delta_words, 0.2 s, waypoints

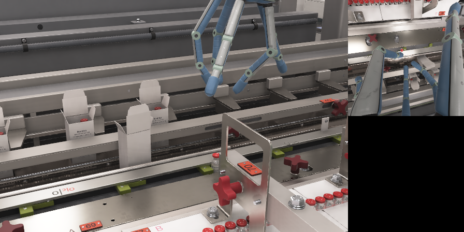R 82 214 698, -19 98 -2, -81 -14 57, 31, tips 0 -22 191, 136 -44 168, 13 18 191, -13 17 191, -136 -44 168. Camera 381, 0 36 93, 100 1 0

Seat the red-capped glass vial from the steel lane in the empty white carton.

R down 6 tipnear 1 cw 5 tipleft 1 open 1t500500500i503499497m500501500r500500500l497499497
